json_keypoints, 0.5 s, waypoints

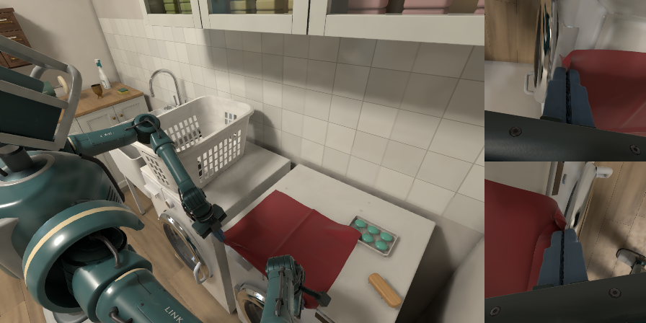R 373 -442 884, 24 -14 -96, -88 -44 -15, 1. L 376 -105 882, 19 -22 -96, 98 -1 20, 2. Camera 70 -585 1614, 55 59 -58, 69 -72 -7
{"right": {"points": [344.8, -424.6, 999.6, 382.6, -437.2, 885.9, 364.0, -446.5, 882.7]}, "left": {"points": [352.8, -79.3, 996.9, 386.9, -105.4, 884.3, 365.4, -105.1, 879.9]}}

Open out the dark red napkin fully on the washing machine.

{"right": {"points": [348.9, -428.7, 1113.1, 384.6, -445.4, 999.3, 365.2, -444.0, 994.8]}, "left": {"points": [355.3, -79.5, 1109.5, 388.6, -98.8, 995.2, 365.1, -107.4, 992.6]}}
